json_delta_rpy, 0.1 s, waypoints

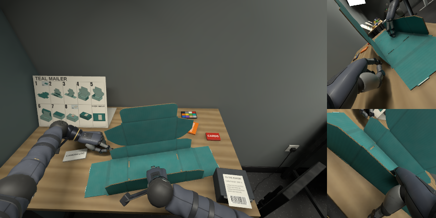R 397 45 878, -2 -7 -100, 96 27 -3, 96, tips 15 -13 123, 21 106 124, 4 107 125, -13 107 122, -28 104 102. L 564 317 878, 1 -27 -96, -7 96 -27, 0, tips 32 -78 94, 29 -110 122, 5 -40 64, -10 -38 59, -22 -37 54. Base. Camera 132 1 1522, 77 2 -64, 3 -100 0

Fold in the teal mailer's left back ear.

{"right": {"position": {"x": -0.5, "y": -1.9, "z": -10.6}, "rotation": {"roll": -0.1, "pitch": 2.8, "yaw": 0.3}, "thumb": {"thumb_x": 0.1, "thumb_y": 0.0, "thumb_z": 0.0}, "index": {"index_x": 0.1, "index_y": 0.4, "index_z": -0.2}, "middle": {"middle_x": 1.9, "middle_y": 4.1, "middle_z": 1.2}, "ring": {"ring_x": -0.1, "ring_y": -0.6, "ring_z": 0.1}, "little": {"little_x": -0.3, "little_y": -1.2, "little_z": 0.6}}, "left": {"position": {"x": 0.5, "y": 3.1, "z": -9.1}, "rotation": {"roll": 0.6, "pitch": 0.0, "yaw": -0.3}, "thumb": {"thumb_x": 0.0, "thumb_y": -0.7, "thumb_z": 0.9}, "index": {"index_x": -0.2, "index_y": 1.0, "index_z": 0.1}, "middle": {"middle_x": 0.0, "middle_y": 0.0, "middle_z": -0.1}, "ring": {"ring_x": -0.1, "ring_y": -0.1, "ring_z": -0.1}, "little": {"little_x": 0.2, "little_y": 0.0, "little_z": -0.1}}, "base": {"forward": -0.7, "left": 0.0, "turn_left": 0.0}}
